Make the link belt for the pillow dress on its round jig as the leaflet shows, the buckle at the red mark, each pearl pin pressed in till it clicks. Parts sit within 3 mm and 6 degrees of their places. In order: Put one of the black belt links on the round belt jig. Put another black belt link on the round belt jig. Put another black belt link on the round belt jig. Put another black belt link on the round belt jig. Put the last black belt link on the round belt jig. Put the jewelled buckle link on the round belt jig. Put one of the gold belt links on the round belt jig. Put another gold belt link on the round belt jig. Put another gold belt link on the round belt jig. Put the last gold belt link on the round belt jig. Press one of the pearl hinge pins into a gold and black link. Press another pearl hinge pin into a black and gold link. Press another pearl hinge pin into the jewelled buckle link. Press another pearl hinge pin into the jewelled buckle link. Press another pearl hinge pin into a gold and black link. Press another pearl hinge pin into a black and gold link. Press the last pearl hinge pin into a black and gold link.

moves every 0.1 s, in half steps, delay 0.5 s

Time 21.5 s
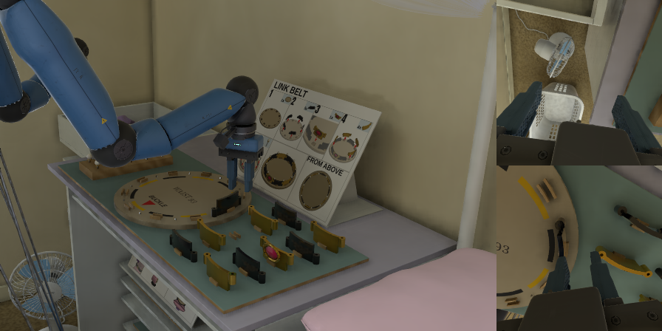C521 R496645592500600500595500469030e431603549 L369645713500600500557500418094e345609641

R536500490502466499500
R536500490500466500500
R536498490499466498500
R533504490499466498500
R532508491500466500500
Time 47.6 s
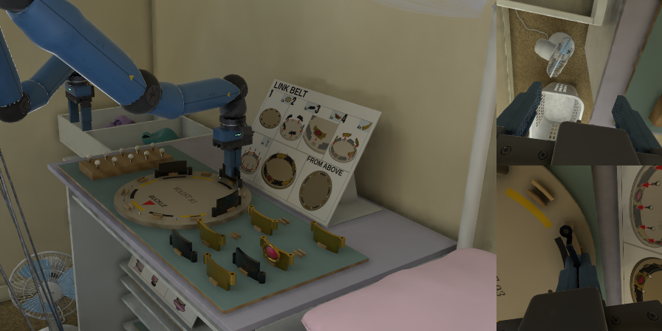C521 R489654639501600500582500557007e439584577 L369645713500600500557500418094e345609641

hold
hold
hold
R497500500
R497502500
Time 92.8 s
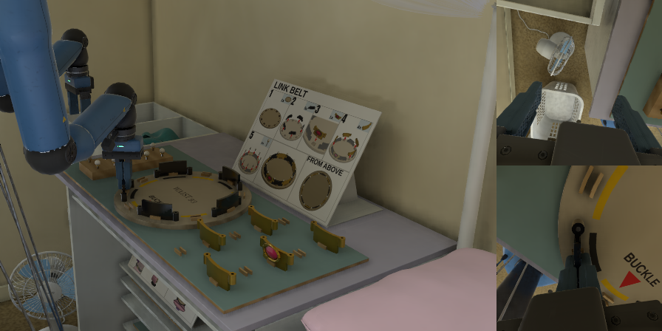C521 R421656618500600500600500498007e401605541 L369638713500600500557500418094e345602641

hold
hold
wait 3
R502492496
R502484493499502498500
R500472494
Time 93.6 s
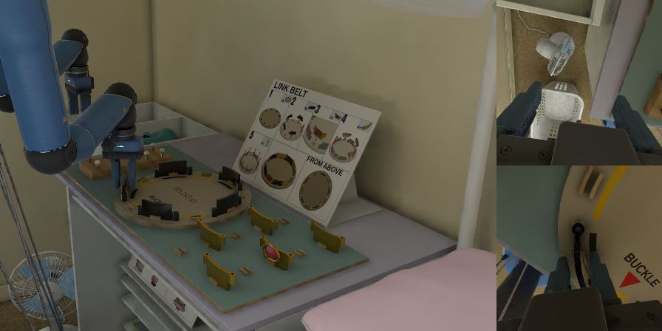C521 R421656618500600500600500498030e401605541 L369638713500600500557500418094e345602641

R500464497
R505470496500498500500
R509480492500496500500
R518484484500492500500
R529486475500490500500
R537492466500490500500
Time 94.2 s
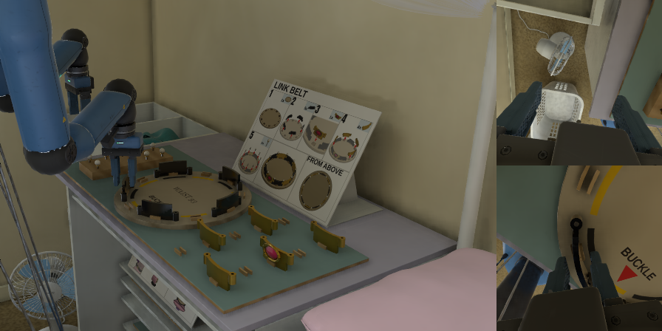C521 R421653617500600500600500497030e400605541 L369638713500600500557500418094e345602641

R547498457500488500500
R557500449500488500500
R564502440499488498500
R569502436499488498500
R573500435499488498500
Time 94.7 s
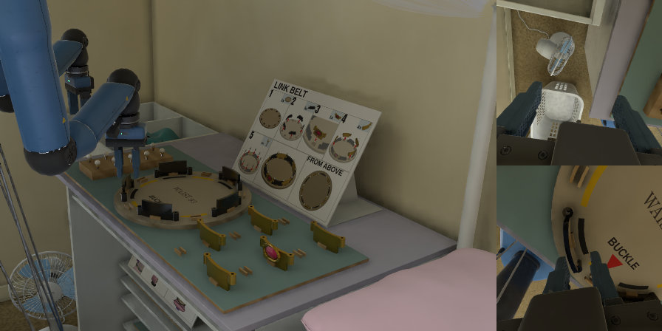C521 R425647614500600500600500503030e401605539 L369638714500600500557500418094e345602641

R573500435499488498500
R572500434500488500500
R574500432500488500500
R575500434499488498500
R575498437499488498500
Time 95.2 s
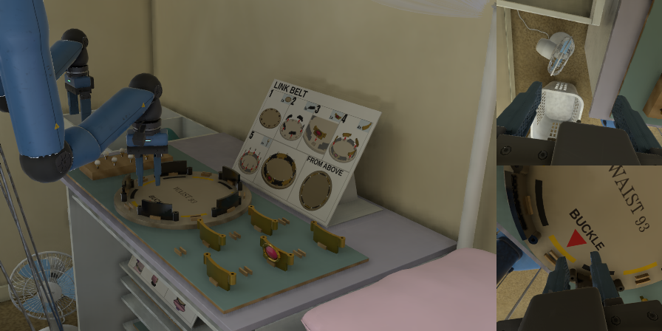C521 R441647599500600500599500514030e401606532 L369638713500600500557500418094e345602641

R575498437499488498500
R575498437499488498500
R575500434499490498500
R575500434499490498500
R575500434499488498500
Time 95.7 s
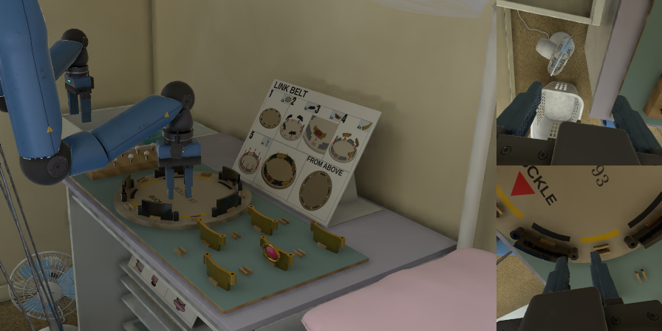C521 R461647580500600500597500526030e402606530 L369638713500600500557500418094e345602641

R575498434499488498500
R573498435499488498500
R572498436499488498500
R569498439499488498500
R560502447499488498500
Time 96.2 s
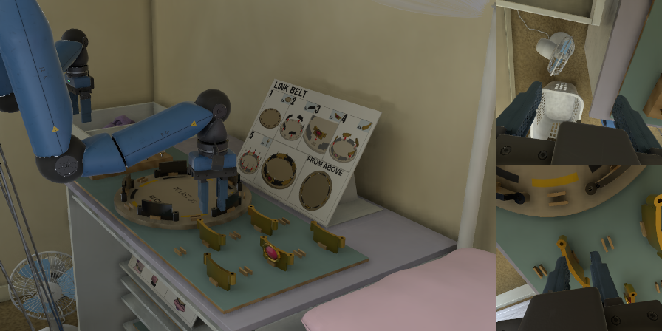C521 R482647562500600500593500536030e410605531 L369638713500600500557500418094e345602641

R551508454499488498500
R543512464499488498500
R531514471500490500500
R521514482500492500500
R514510488
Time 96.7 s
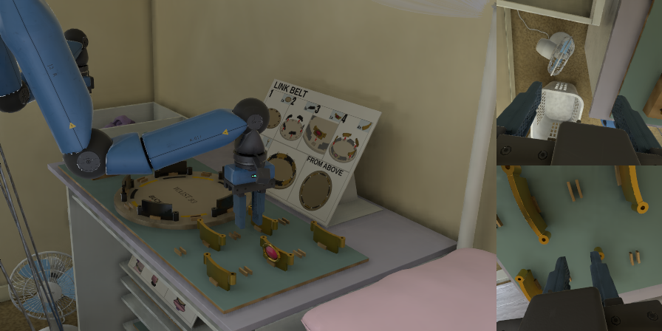C521 R501647545500600500588500547030e424602530 L369638713500600500557500418094e345602641

R506506495500498497500
R502506499
hold
hold
hold
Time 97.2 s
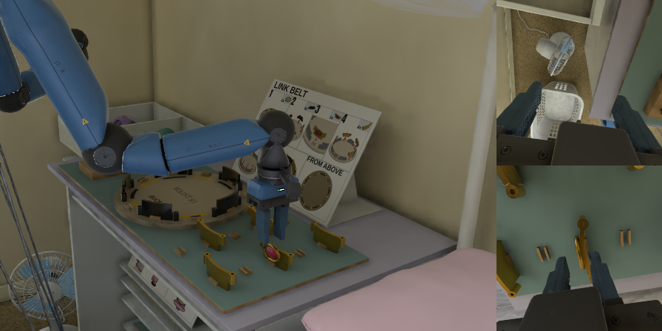C521 R512650535500600500583500555030e432599528 L369638713500600500557500418094e345602641

R498508504
R496514508
R498520507
R498524504500498500500
R500524503
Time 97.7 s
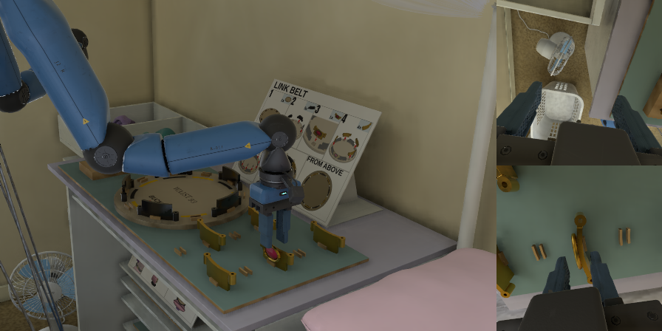C521 R513651535501600500583499556030e432599528 L369638713500600500557500418094e345602641

R500522500
R500516500
R500512500
hold
hold
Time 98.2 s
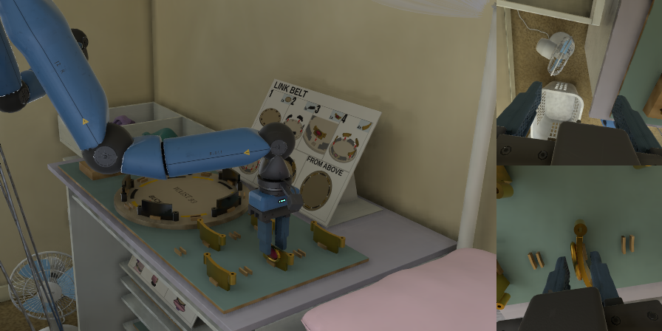C521 R512656536500600500582500557030e432599528 L369638713500600500557500418094e345602641

R500498500500500500470
hold
hold
hold
hold
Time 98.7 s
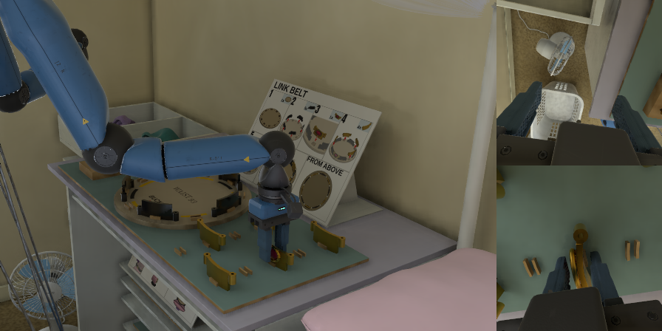C521 R512660536501600500582499557030e432599529 L369638713500600500557500418094e345602641

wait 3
R499492498
R499480498
R500466500
R498458501
R498456501
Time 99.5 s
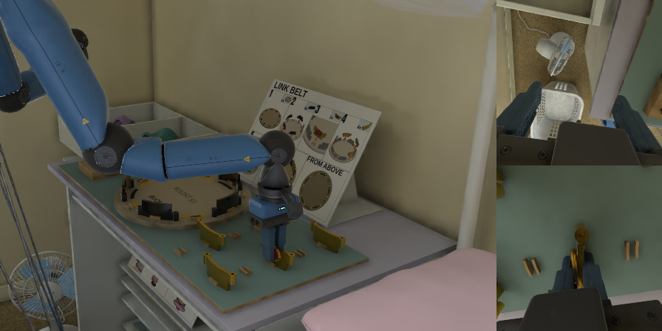C521 R512660536501600500582499557014e432599529 L369638713500600500557500418094e345602641

R498458501
R495466504
R488474508
R478480514
R467482523
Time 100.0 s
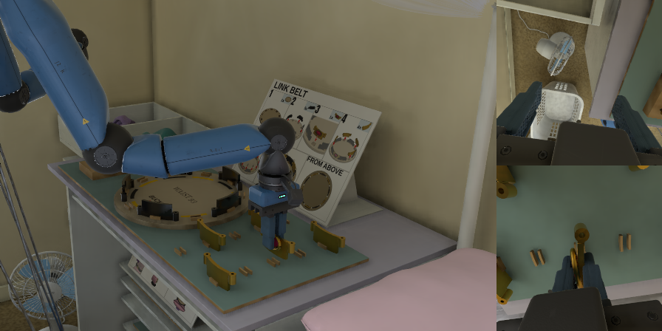C521 R512652536501600500582499557014e432599529 L369638713500600500557500418094e345602641

R453488532
R441496539
R432500547
R426500552
R422500553502500499500
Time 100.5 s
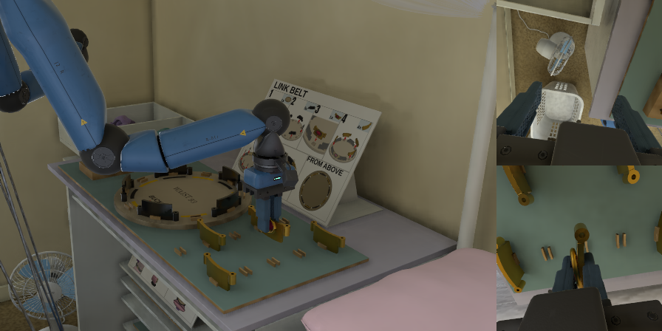C521 R509644539501600500582499557014e430600529 L369638713500600500557500418094e345602641

R420498555
R420498555
R420500555503500500500
R420502555
R420500555502500499500
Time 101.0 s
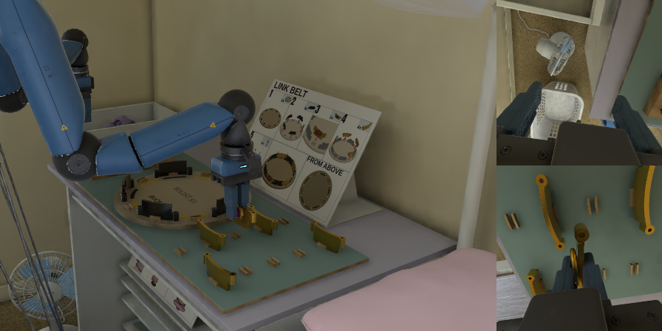C521 R491643551501600500582499557014e417604530 L369638713500600500557500418094e345602641

R422500556
R422500556503500500500
R422500556
R422502556
R423502555502500499500
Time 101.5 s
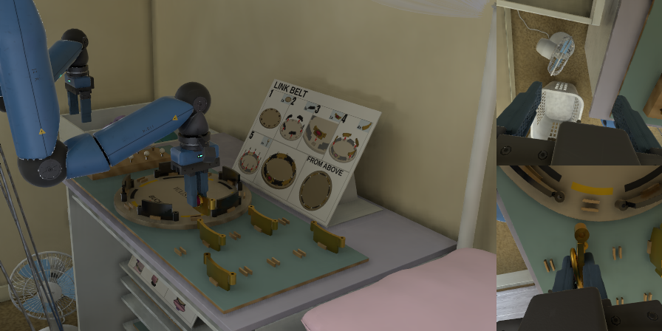C521 R469643566503600501582497557014e402607528 L369638713500600500557500418094e345602641

R422502553
R428502551
R438502545
R450502537
R462504530
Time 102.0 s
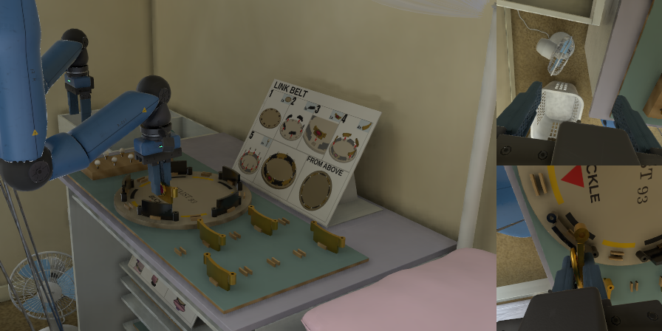C521 R447643582504600501582496557014e394607523 L369638713500600500557500418094e345602641

R474504522
R483504511
R493514504
R498524501
R500524500
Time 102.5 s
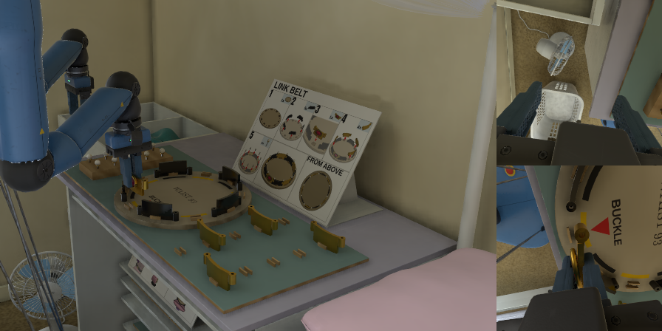C521 R430644593505600502582495557014e395607522 L369638713500600500557500418094e345602641

R500518500
R500508500
hold
hold
R500500500
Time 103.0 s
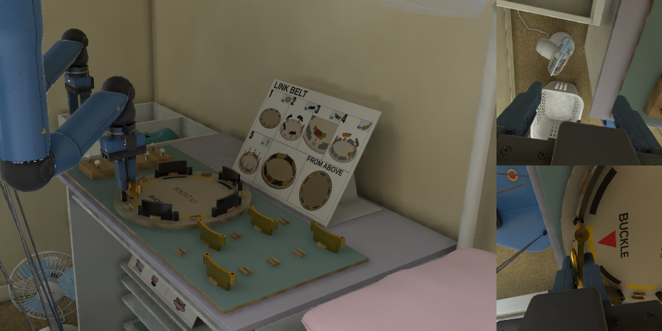C521 R427648596504600502582495557014e395607522 L369638713500600500557500418094e345602641

R500502500
R500504500
R499506498
R499506498
R500506500
R500506500
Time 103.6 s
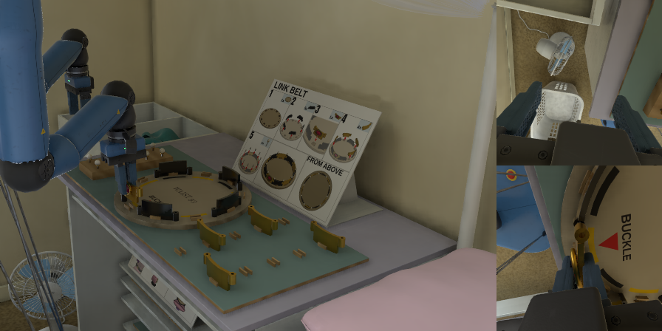C521 R427650596504600502582495557014e395607522 L369638713500600500557500418094e345602641

R500506500
R500508500
R500508500
R500506500
R500504500
